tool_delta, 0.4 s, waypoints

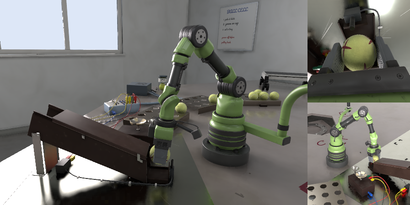R 28 336 648, -11 99 0, -11 -1 -99, 61. Camera 413, 0 25 97, 100 -2 0

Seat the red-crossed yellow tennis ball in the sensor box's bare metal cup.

R492445419501503500496
